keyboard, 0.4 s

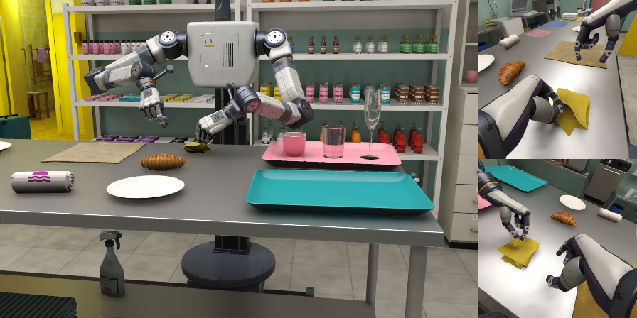R -269 291 1732, 38 93 0, 0 0 -100, 32, tips 15 14 124, 15 79 125, 6 43 75, -10 40 66, -22 39 60. L -129 342 1670, -33 83 45, 85 5 53, 0, tips 17 -42 122, 17 -52 123, 7 -45 63, -10 -42 56, -22 -42 51. Base. Camera 1288, 0 24 97, 100 1 0

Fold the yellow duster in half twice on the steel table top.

L> d10 f8 s1 k5 l2
